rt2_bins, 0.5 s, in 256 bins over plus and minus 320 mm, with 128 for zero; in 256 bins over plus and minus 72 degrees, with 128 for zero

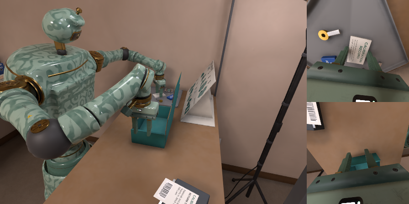R 528 -138 168, 0 1 -100, -100 1 0, 40. L 446 499 19, 1 0 -100, -62 78 0, 55. Base. Camera 696 -619 565, -22 85 -47, 97 26 0

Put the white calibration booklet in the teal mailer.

0 128 128 128 128 128 128 162 127 128 160 128 128 128 162 128 128 128
